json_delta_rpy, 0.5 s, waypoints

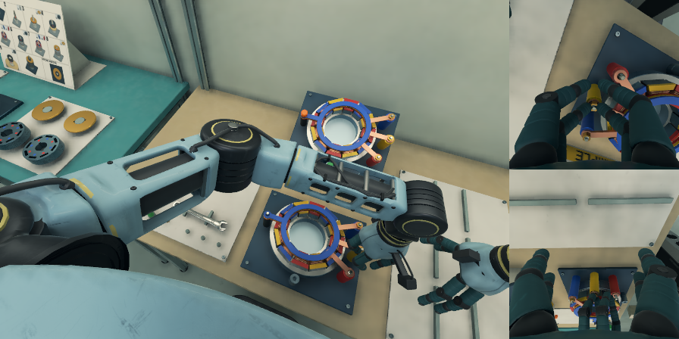R 350 -291 987, 0 26 -97, -100 1 0, 112, tips 19 -66 132, 19 66 131, -19 66 131, -19 -66 131. L 335 -160 972, -8 -4 -100, -43 90 0, 8, tips 19 13 131, 19 -12 131, -19 -11 131, -19 11 131. Base. Camera 117 23 1530, 51 21 -83, 38 -93 0

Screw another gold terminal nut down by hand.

{"right": {"position": {"x": 0.6, "y": 0.4, "z": -0.2}, "rotation": {"roll": -0.1, "pitch": 0.0, "yaw": 0.0}, "thumb": {"thumb_x": 0.1, "thumb_y": 0.1, "thumb_z": 0.0}, "index": {"index_x": 0.0, "index_y": -0.1, "index_z": 0.1}, "middle": {"middle_x": 0.0, "middle_y": -0.1, "middle_z": 0.1}, "ring": {"ring_x": 0.0, "ring_y": -0.6, "ring_z": 0.1}}, "left": {"position": {"x": -0.8, "y": 8.5, "z": -0.6}, "rotation": {"roll": 0.0, "pitch": 0.1, "yaw": -25.6}, "thumb": {"thumb_x": 0.0, "thumb_y": 0.2, "thumb_z": -0.6}, "index": {"index_x": 0.0, "index_y": -0.3, "index_z": 0.1}, "middle": {"middle_x": 0.0, "middle_y": 2.4, "middle_z": -1.3}, "ring": {"ring_x": 0.0, "ring_y": -4.5, "ring_z": -2.2}}, "base": {"forward": 0.2, "left": 0.1, "turn_left": 0.0}}
